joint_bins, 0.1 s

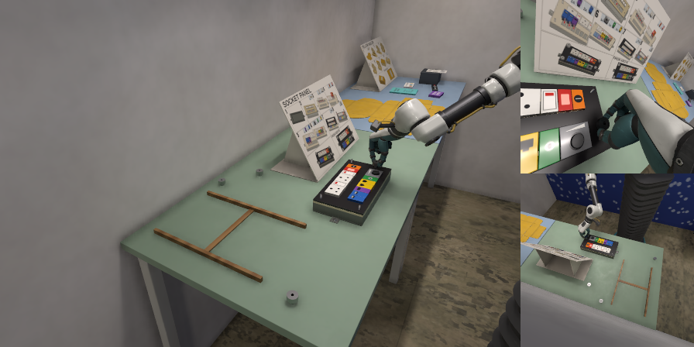R joints -34 60 90 15 -55 102, 247 -642 68, 0 0 -100, 25 -97 0, 10, tips 16 29 125, 16 62 126, 7 45 70, -10 41 63, -21 40 57. Torso joints 454. Base. Camera 667 354 599, -2 -87 -48, -100 5 -4

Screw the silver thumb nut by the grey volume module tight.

128 128 128 128 128 128 41 128 126 128 128 130 128 128 128 128 128 128 128 128 128 128 128 128 128 128
